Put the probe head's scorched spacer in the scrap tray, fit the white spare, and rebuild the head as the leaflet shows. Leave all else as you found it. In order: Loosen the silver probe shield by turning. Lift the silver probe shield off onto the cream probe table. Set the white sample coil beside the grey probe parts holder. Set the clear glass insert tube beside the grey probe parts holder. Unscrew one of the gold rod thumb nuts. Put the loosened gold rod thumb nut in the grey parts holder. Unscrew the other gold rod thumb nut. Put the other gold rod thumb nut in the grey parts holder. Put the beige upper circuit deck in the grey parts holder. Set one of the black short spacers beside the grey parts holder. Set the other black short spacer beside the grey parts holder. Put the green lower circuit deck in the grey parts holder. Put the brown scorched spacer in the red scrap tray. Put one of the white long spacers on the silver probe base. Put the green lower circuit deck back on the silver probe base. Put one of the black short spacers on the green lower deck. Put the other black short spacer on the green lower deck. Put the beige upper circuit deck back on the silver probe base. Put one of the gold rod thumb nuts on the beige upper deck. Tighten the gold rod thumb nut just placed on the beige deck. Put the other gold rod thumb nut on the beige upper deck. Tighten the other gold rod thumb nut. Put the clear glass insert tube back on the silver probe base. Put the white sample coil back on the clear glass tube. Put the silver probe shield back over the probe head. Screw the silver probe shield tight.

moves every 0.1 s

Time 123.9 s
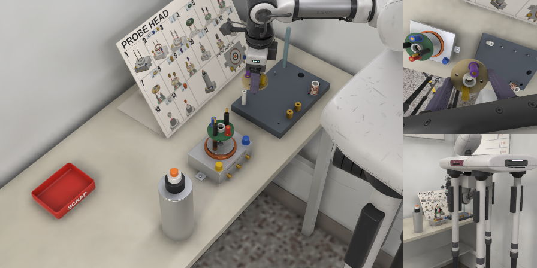C549 R533770528500600500517500598066e623718520

R531520538
R530523537
R529525535e517520492
R527525533
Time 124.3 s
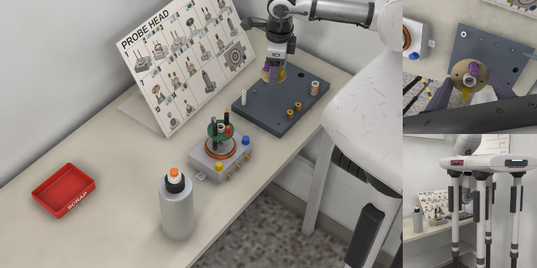C549 R546779543500600500517500599066e632726516

R525530532
R522535529
R519541524
R516542519
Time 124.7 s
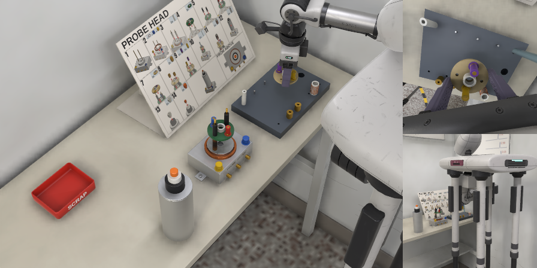C549 R555792554500600500517500599066e636734513

R511538512
R505530507
R501519503
R499511500
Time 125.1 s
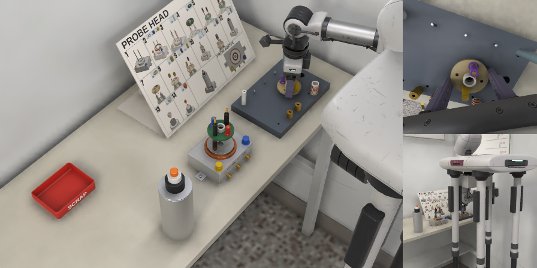C549 R559807559500600500517500599066e637741513

R499506500
R500504500500500500514
hold
hold
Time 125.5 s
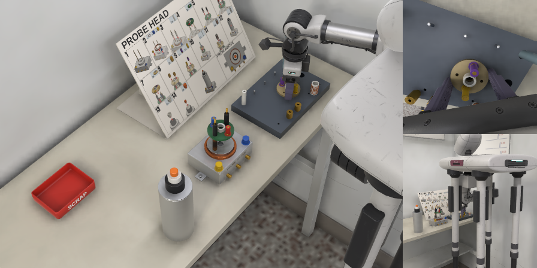C549 R559809559500600500517500599066e637742513

hold
hold
hold
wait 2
R500489500
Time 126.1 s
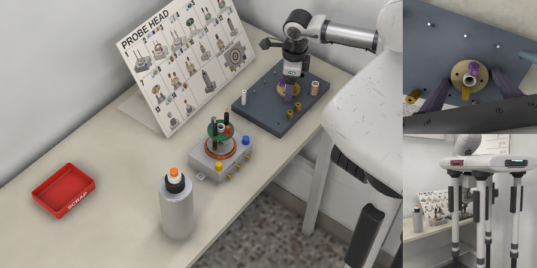C549 R559809559500600500517500598080e637742513

R499477499500500500460
R498464498500501500460
R496456495499501500460e499481501
R490455487500503500500
